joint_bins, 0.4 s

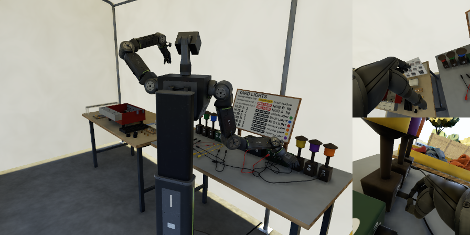R joints 5 6 54 79 -40 -55 91, 296 -633 857, 30 -30 -91, -55 -83 9, 0, tips 13 30 90, 16 44 92, 6 38 53, -8 36 47, -18 35 43. L joints -8 131 35 97 117 -70 29, 478 307 1465, 0 0 -100, -100 0 0, 81, tips 13 10 103, 18 -89 104, 3 -90 105, -11 -90 102, -24 -88 86. Torso joints 890. Base. Camera -1211 -460 1570, 89 36 -28, 38 -93 0

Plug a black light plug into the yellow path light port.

123 124 129 136 131 129 126 1 128 127 129 128 130 129 128 128 128 128 128 128 128 128 128 130 127 128 129 128 127 128 255 128 128 128 128 128 128 128 128 128 128 128 128 128 128 128 128 128 128 128
